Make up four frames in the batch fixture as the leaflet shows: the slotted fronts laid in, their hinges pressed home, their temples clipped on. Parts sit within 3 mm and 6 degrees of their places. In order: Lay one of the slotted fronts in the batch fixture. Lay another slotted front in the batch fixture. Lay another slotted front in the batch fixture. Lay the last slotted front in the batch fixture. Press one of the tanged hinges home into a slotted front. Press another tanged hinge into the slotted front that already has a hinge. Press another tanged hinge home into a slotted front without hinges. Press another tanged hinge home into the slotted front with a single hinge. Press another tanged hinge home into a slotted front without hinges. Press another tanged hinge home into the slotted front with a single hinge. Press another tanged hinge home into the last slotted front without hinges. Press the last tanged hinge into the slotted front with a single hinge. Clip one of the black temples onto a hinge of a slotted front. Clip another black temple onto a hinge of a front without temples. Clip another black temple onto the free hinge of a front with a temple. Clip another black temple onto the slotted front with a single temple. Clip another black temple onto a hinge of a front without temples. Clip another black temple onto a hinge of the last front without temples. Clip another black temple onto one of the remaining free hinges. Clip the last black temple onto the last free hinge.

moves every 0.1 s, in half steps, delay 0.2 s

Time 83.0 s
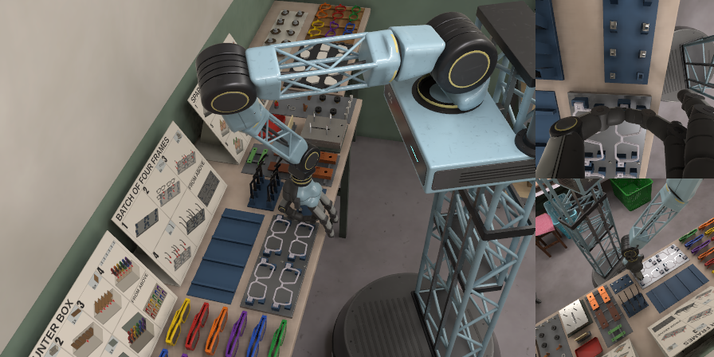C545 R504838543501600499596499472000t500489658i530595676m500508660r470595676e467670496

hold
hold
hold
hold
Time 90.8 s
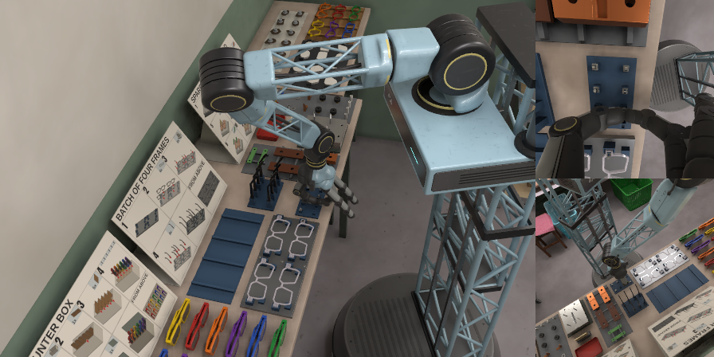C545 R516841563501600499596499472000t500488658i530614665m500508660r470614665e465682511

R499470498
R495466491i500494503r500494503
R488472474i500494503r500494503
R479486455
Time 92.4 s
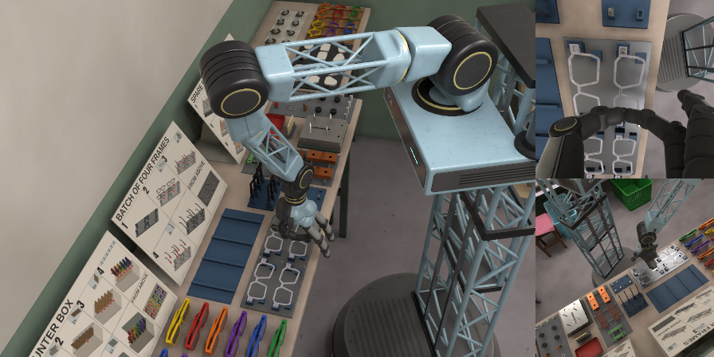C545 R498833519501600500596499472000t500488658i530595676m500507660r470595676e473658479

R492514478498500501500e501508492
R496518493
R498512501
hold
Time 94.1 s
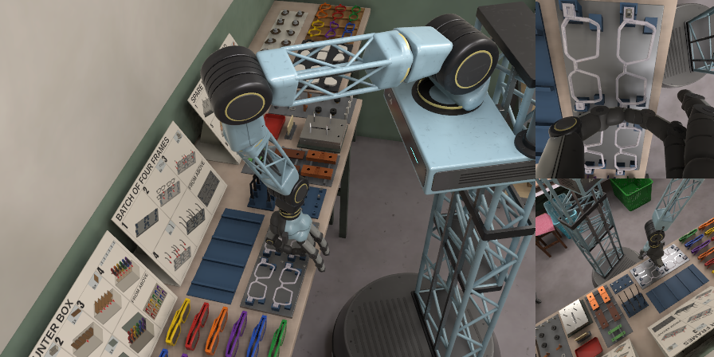C545 R495837511501600499596499472000t500488658i530595676m500507660r470595676e474659475

R501502502
R500504503
R498504501t500504497
hold
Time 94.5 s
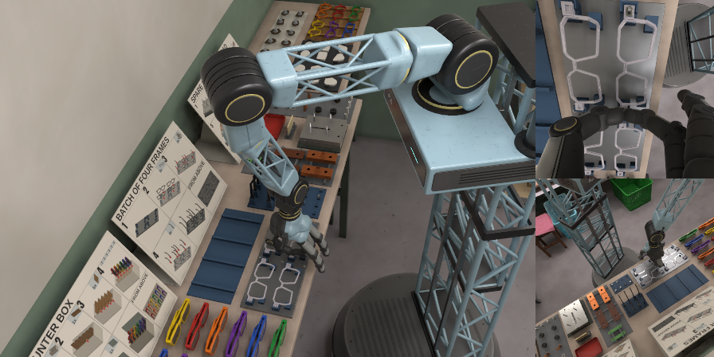C545 R495837511501600499596499472000t500488658i530595676m500507660r470595676e474660475

R499502498
hold
R498504501
R500500500
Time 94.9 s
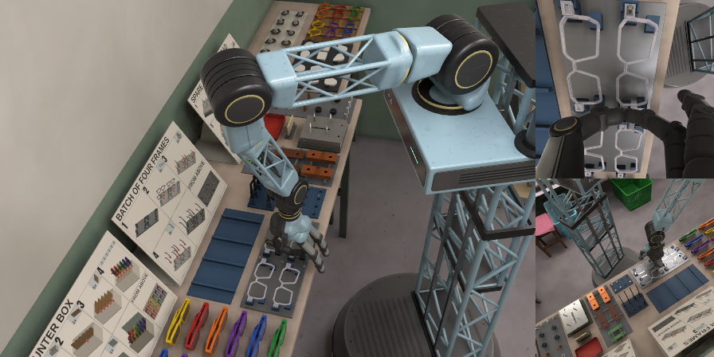C545 R494838511501600499596499472000t500488658i530595676m500508660r470595676e474661475

hold
hold
hold
hold
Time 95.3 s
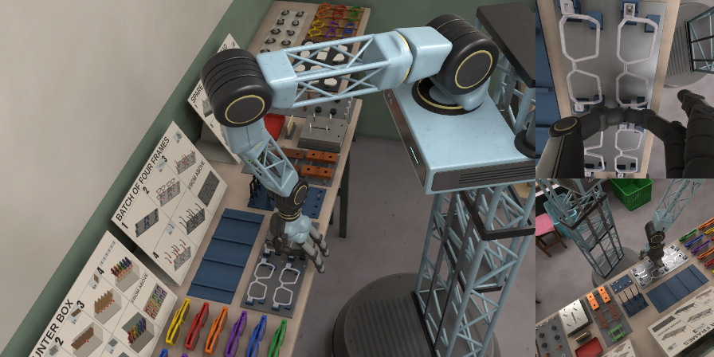C545 R494838511501600499596499472000t500488658i530595676m500508660r470595676e474661475

hold
Rt500503499m500497499
Rt500501500m500499500
Rt500499500m500501500
hold
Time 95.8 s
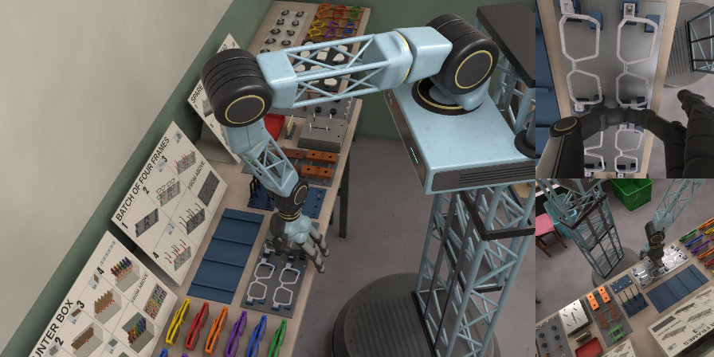C545 R494838511501600499596499472000t500488658i530595676m500508660r470595676e474661475

Rt500498500m500502500
Rt500497500i500505497m500504500r500505497
Rt500494500i500516491m500507500r500516491
Rt500496500i500520488r500520488
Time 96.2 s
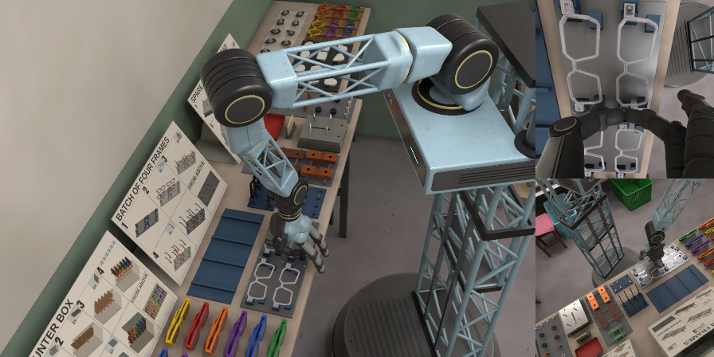C545 R494838511501600499596499472000t500487658i530595676m500509660r470595676e474661475

Ri500518489m500504500r500518489
Ri500513491m500501500r500513491
Ri500509493r500509493
Ri500508494r500508494
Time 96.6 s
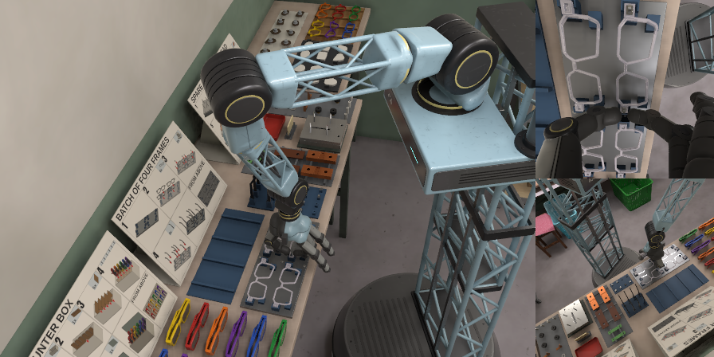C545 R494838511501600499596499472009t500483658i530613666m500515660r470613666e474661475

hold
hold
R500492500
R501484502
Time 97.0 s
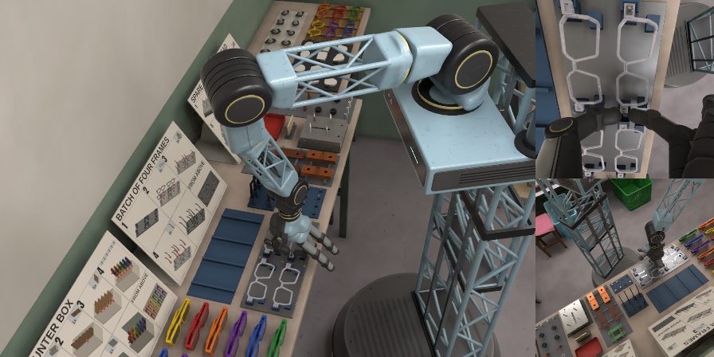C545 R494838511501600499596499472009t500483658i530624658m500515660r470624658e474661475

R505476509
R510476521
R513482539
R518490554
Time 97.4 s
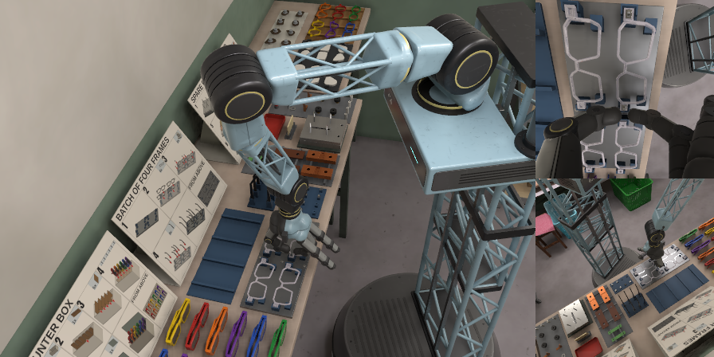C545 R495835511501600499596499472009t500483658i530624657m500515660r470624657e474658475

R524498570
R530502580
R534504587e478532554
R534502590e479532558
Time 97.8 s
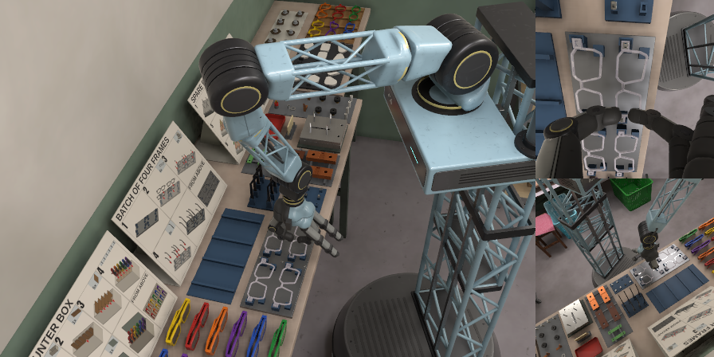C545 R498833521500600499596499472009t500483658i530624657m500515660r470624657e472659480

R534500590e480530562
R536498590e482530564
R533500593e483532568
R532502594e485534571
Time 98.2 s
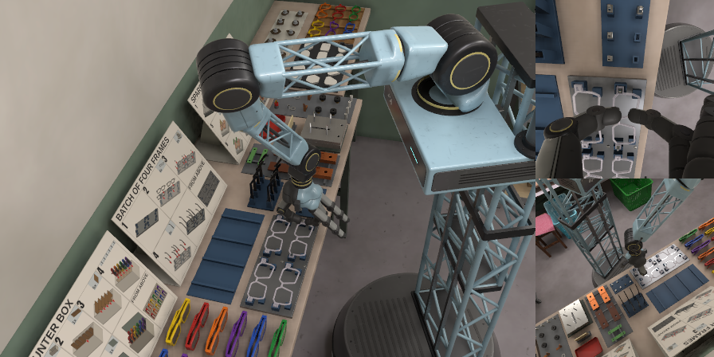C545 R505833539501600499596499472009t500483658i530624657m500515660r470624657e468665492

R531502587e488530571
R530498580503502500500e491522566
R529496573e495522558
R527502564
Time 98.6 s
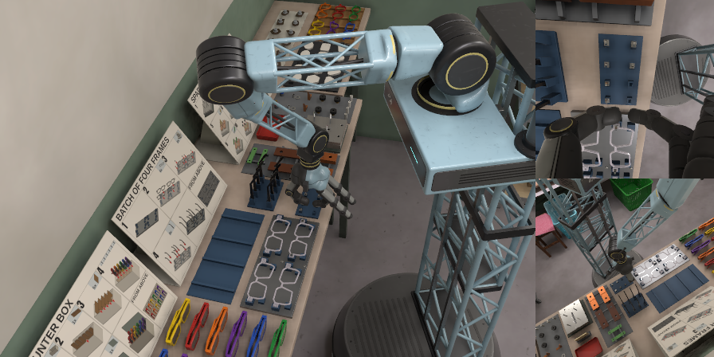C545 R512834557501600499596499472009t500483658i530624657m500515660r470624657e465671507

R520514547
R511526528
R505528512
R503524503
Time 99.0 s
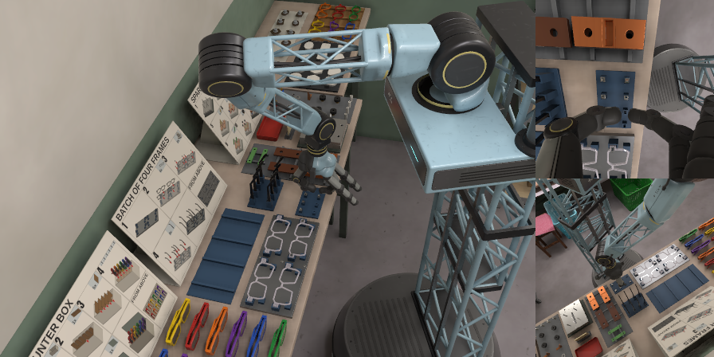C545 R517834570501600500596499472009t500483658i530624657m500515660r470624657e464676517

R500512500500500500500
hold
R502500499
hold
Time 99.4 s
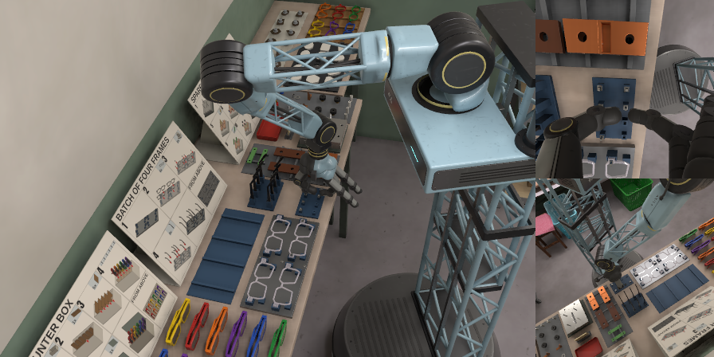C545 R517839572501600500596499472009t500483658i530624657m500515660r470624657e464681519

hold
hold
hold
hold
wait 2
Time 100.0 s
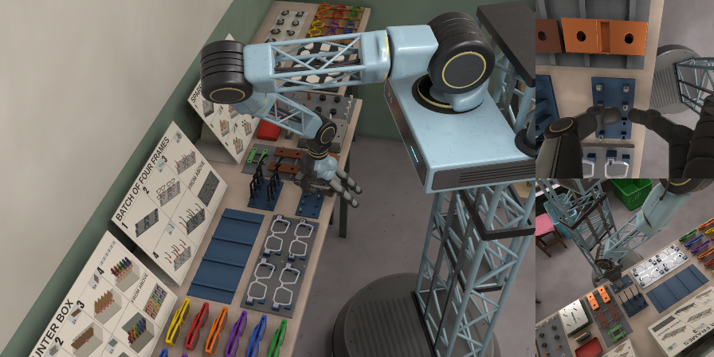C545 R518839571501600500596499472009t500483658i530624657m500515660r470624657e464681519

R501502502
R503504500
R504508499
R503510497
R502510499
R500506500
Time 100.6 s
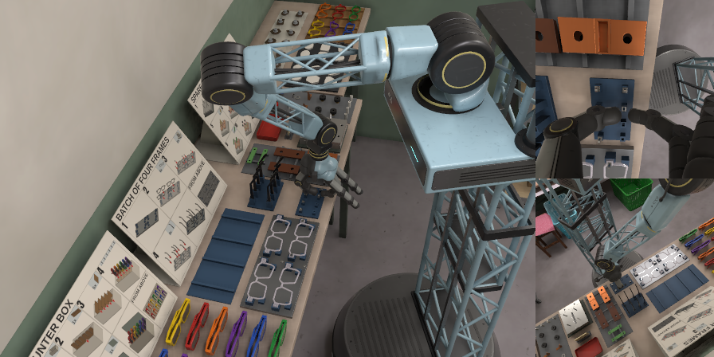C545 R518840571501600500596499472009t500483658i530624657m500515660r470624657e464683519

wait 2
Rt500502500m500498500
Rt500505500m500495500
Rm500495500
Rt500505500m500495500
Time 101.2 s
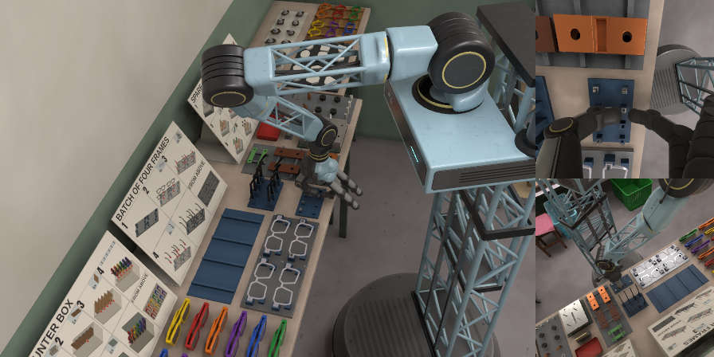C545 R518841571501600500596499472008t500483658i530624657m500514660r470624657e464684518

Rt500504500m500495500
Rt500504500
Rt500500499m500498498
Rt500502498i500497503m500496497r500497503
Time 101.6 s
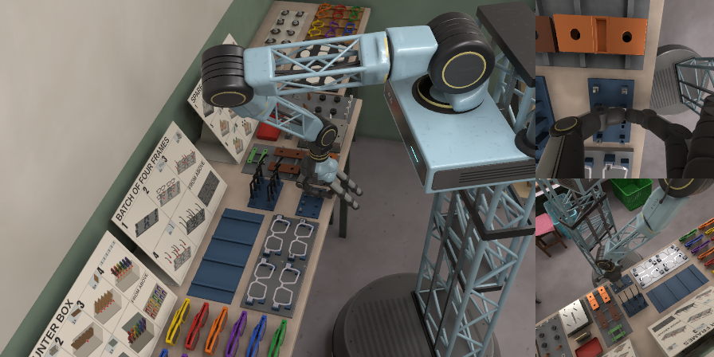C545 R518841571501600500596499472000t500488658i530624657m500509661r470624657e464684518

Ri500493506r500493506
Rt500503498i500491507m500495498r500491507
Ri500491507r500491507
Ri500494505r500494505
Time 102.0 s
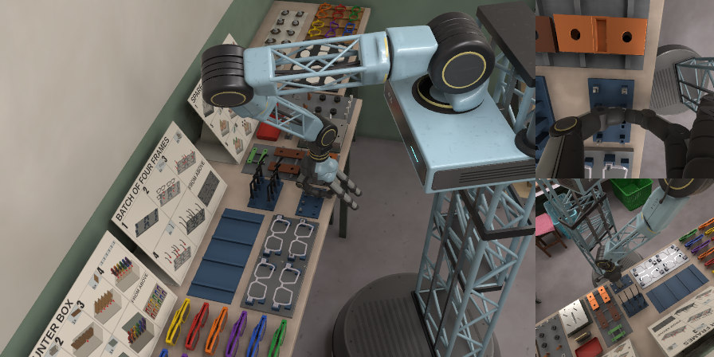C545 R518841571501600500596499472000t500488658i530620662m500508660r470620662e464684518

R500498500t500504498i500497502r500497502
R500490500i500499501r500499501
R499478498
R499466498i500497502r500497502
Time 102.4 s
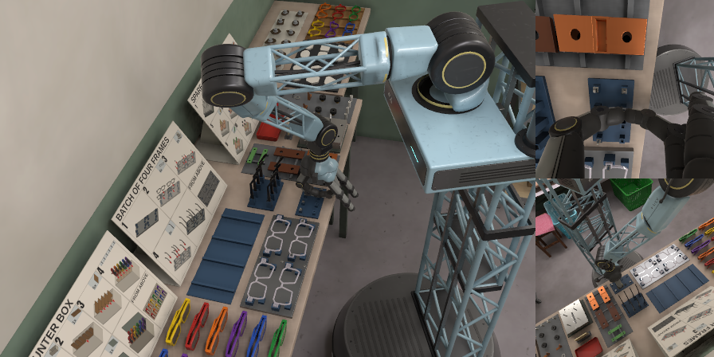C545 R518841571501600500596499472000t500488658i530610669m500508660r470610669e464684518

R494468487
R486478469
R480490446
R476496430
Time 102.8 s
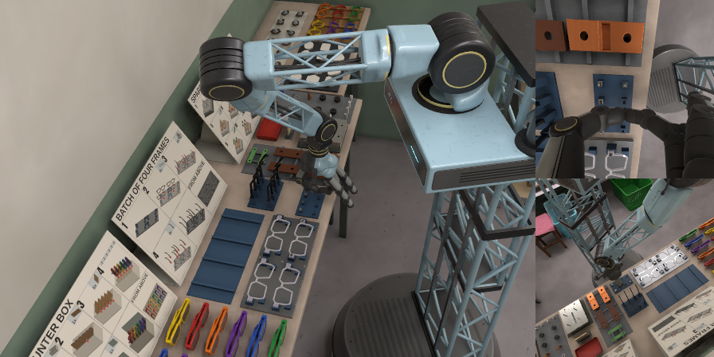C545 R518835570501600500596499472000t500488658i530607671m500508660r470607671e464679517

R473498420e507470435
R466498413e510466433
R464500407e513466430
R463500403
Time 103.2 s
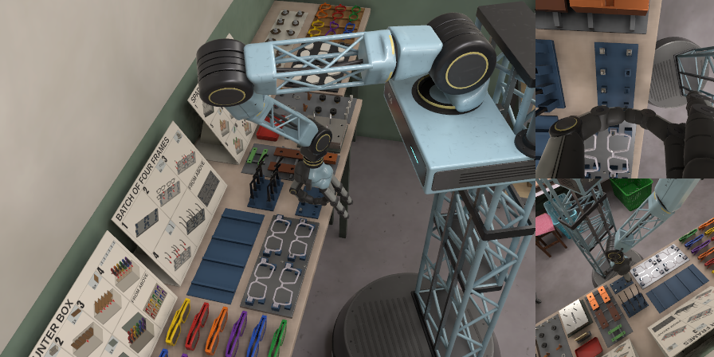C545 R512834556501600500596499472000t500488658i530607671m500508660r470607671e465673506

R464502401
R461496401
R461494401
R464492401
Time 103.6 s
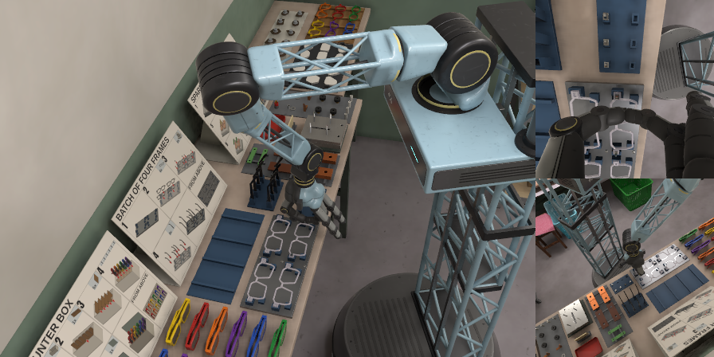C545 R505834536501600500596499472000t500488658i530607671m500508660r470607671e468666491

R465494408
R469496416497498500500e519466464
R472500426e516474476
R474500437e514478477
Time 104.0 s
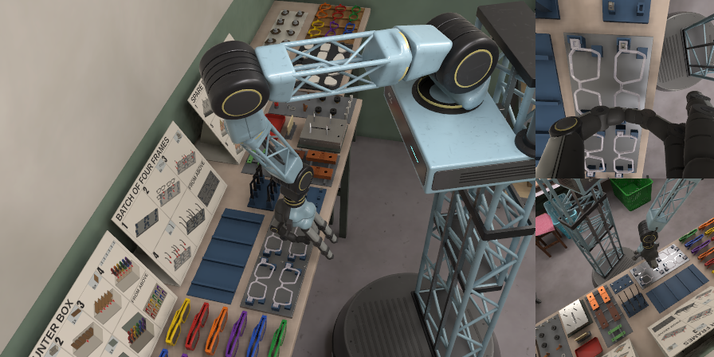C545 R497833517501600500596499472000t500488658i530607671m500508660r470607671e473658478

R478504445500500500500e510488478
R484512458e505500482
R492518473e502512487
R495520488e499518493
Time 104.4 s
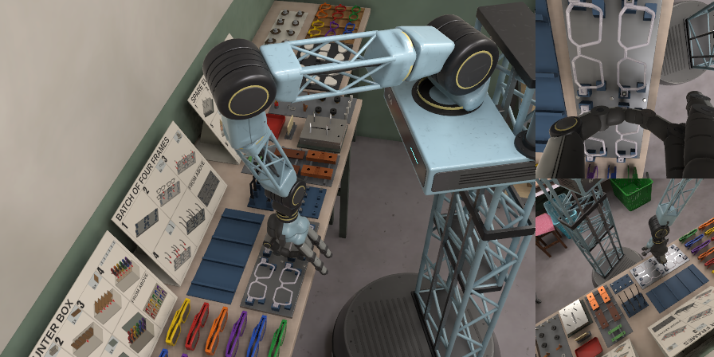C545 R493833504501600499596499472000t500488658i530607671m500508660r470607671e476654473

R499514498e499514498
Re498508501
hold
hold
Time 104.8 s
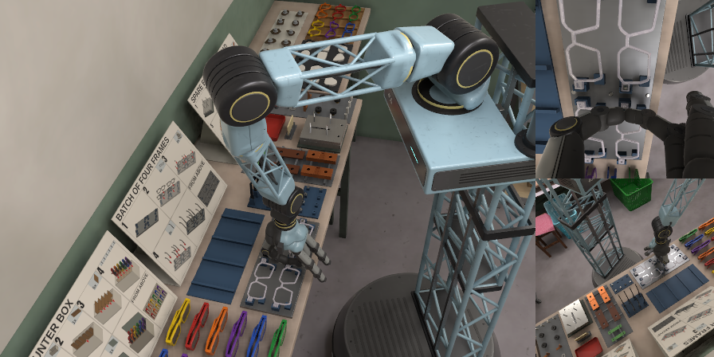C545 R492837502501600499596499472000t500488658i530607671m500508660r470607671e476657471

hold
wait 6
R500500497
R502502496
hold
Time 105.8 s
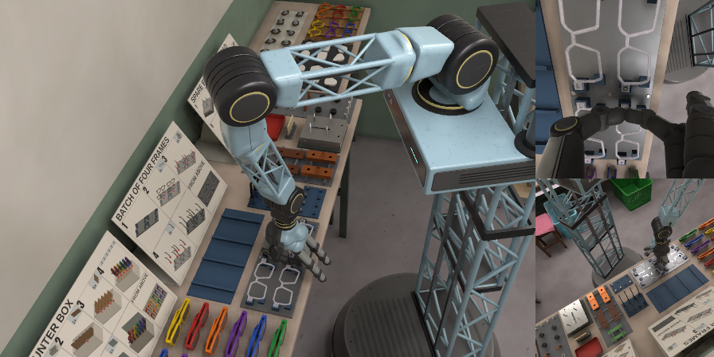C545 R492837502501600499596499472000t500488658i530607671m500508660r470607671e476657471

R502504499
hold
R500504500
hold
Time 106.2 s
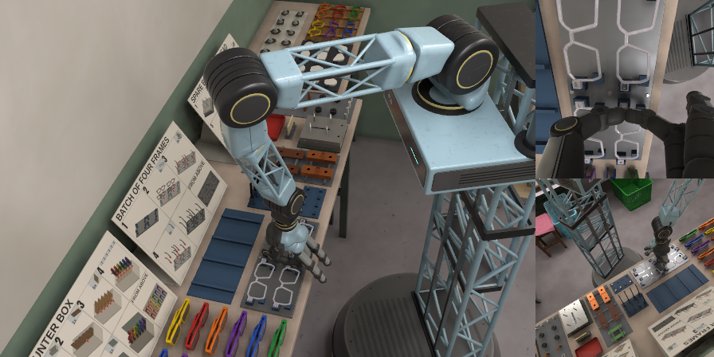C545 R492837502501600499596499472000t500488658i530607671m500508660r470607671e476658470

R500504500
hold
hold
R500502500
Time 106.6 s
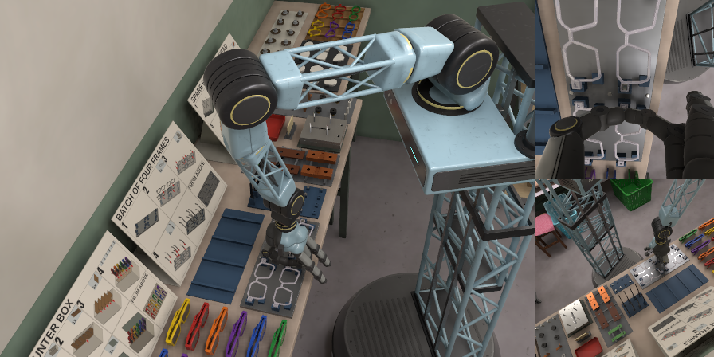C545 R492838502501600499596499472000t500488658i530607671m500508660r470607671e476658470

R500504500
hold
R500500500
hold
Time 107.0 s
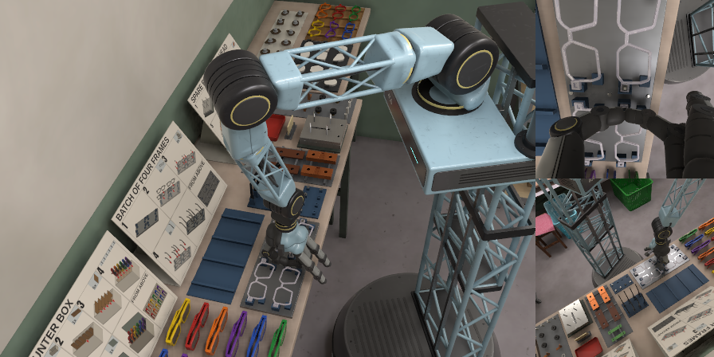C545 R492838502501600499596499472000t500488658i530607671m500508660r470607671e476659470

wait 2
Rt500504497m500496499
hold
R502500499t500502498m500498499
Rt500501500m500500499
Rt500499500
Rm500501500
Rt500498500m500502500
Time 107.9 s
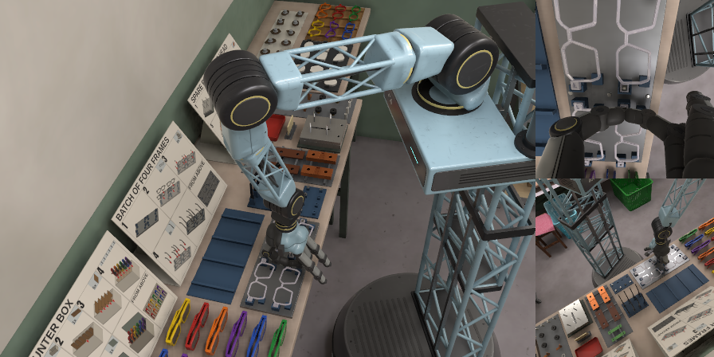C545 R492838502501600499596499472000t500488658i530607671m500508660r470607671e476659470

Rt500498500
Rt500495500i500503498m500506500r500503498
Ri500510493m500506500r500510493
hold
Ri500509493r500509493
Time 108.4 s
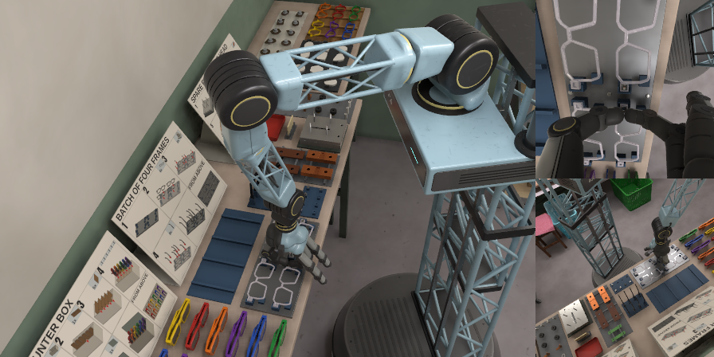C545 R492838501501600499596499472001t500486658i530607671m500510660r470607671e476659470

Ri500506495r500506495
Ri500505496r500505496
hold
Ri500505496r500505496
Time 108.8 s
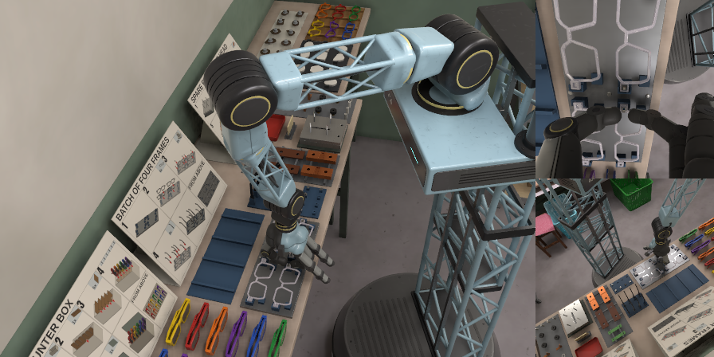C545 R492838501501600499596499472009t500483658i530616664m500515660r470616664e476659470

Ri500505495r500505495
R500498500i500504496r500504496
R498490501i500504496r500504496
R498482504
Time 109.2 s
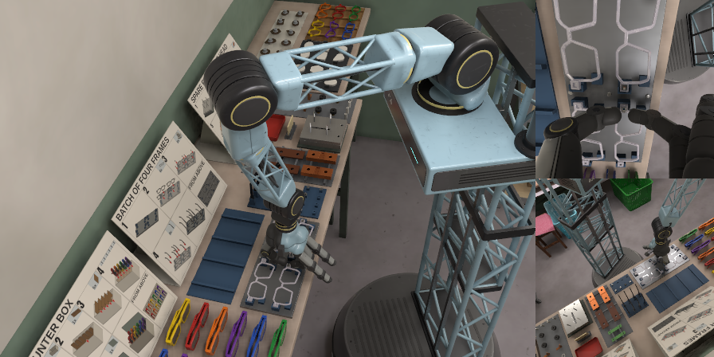C545 R492838501501600499596499472009t500483658i530621660m500515660r470621660e476659470

R502476511
R507476523
R513486539
R519498555
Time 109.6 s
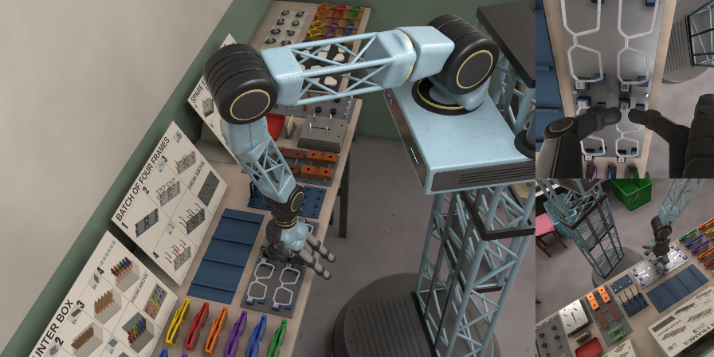C545 R492835503501600499596499472009t500483658i530621661m500515660r470621661e476656471

R524504572i500505496r500505496
R527500588
R533500599e477530552
R536502602i500501499r500501499e475534559
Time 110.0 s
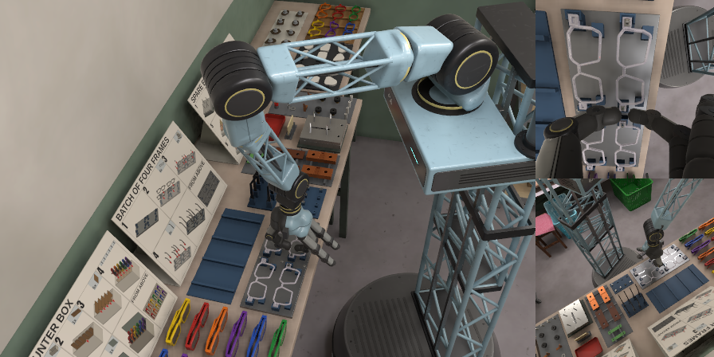C545 R496834515501600499596499472009t500483658i530622659m500515660r470622659e474657476

R539502602e476538561
R534498600e479532564
R536500602e480534568
R536500602e481534575
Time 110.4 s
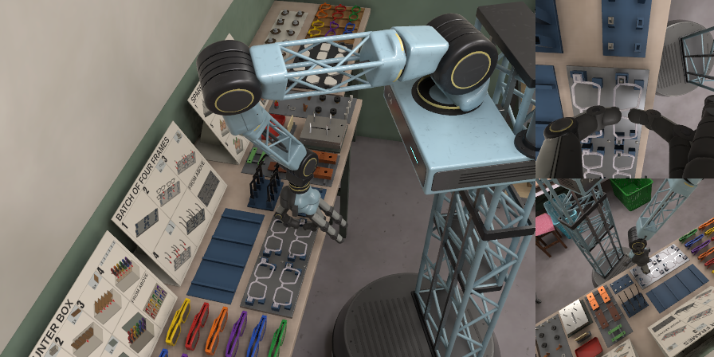C545 R503834535501600499596499472009t500483658i530625657m500515660r470625657e469663487

R538498605e483534581
R538496605e486530584
R540496600e490530583
R538496595e493528580
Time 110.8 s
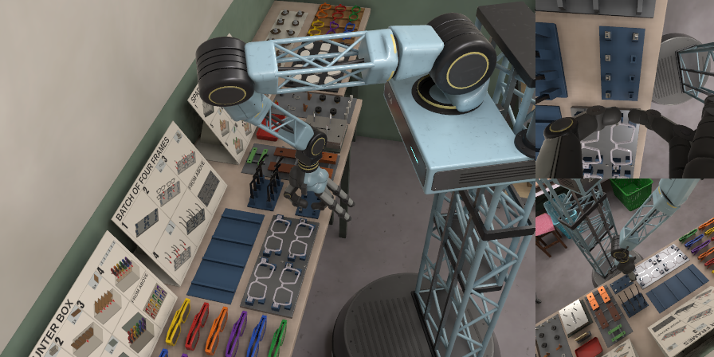C545 R510834555501600499596499473009t500483658i530625657m500515660r470625657e466670502

R537500585e495528571
R529500573501500502500e499526562
R519512552e498526547
R511522533
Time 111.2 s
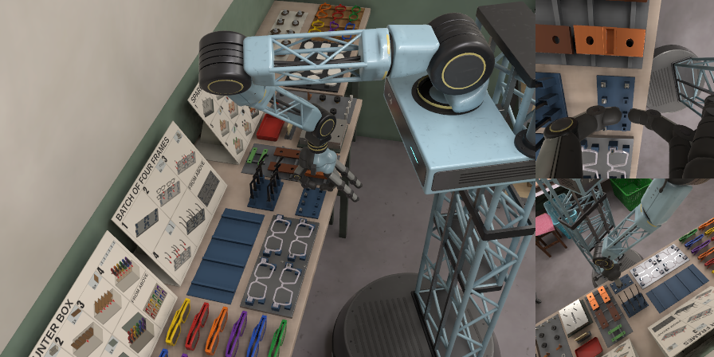C545 R518833574501600499596499472009t500483658i530625657m500515660r470625657e464676519

R506526516
R502522506
R502516499
hold
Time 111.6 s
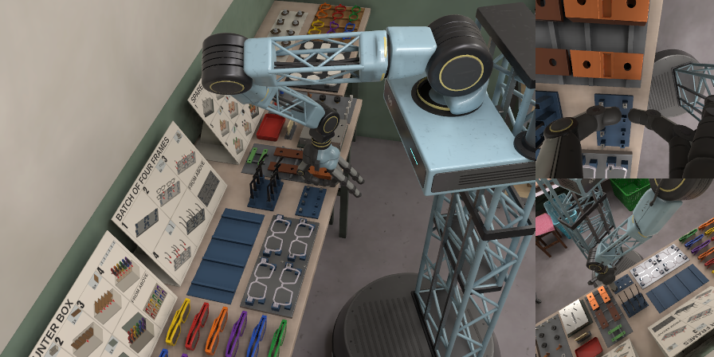C545 R520837580500600499596500473009t500483658i530625657m500515660r470625657e464681526

hold
hold
hold
hold
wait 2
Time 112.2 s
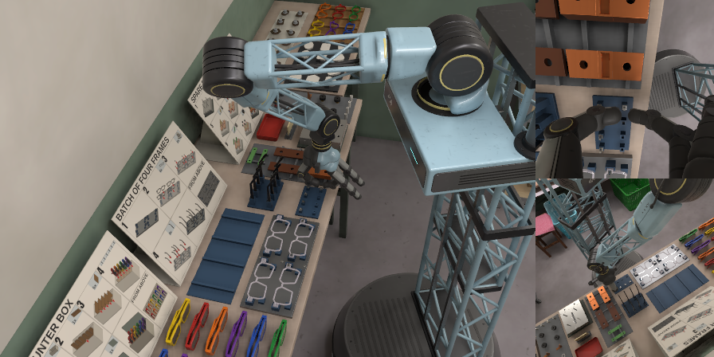C545 R520839580500600499596500472009t500483658i530625657m500515660r470625657e464684526

hold
R500502500
R500504500
R502508499
R502510499
R502510499
R500508500
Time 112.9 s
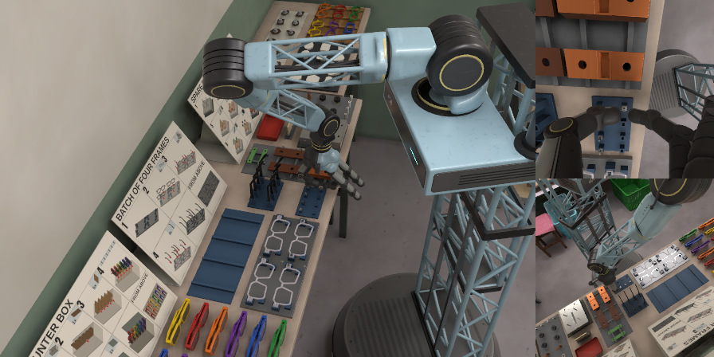C545 R521840580500600499596500472009t500483658i530625657m500515660r470625657e464684526

hold
hold
hold
Rt500504500m500497500
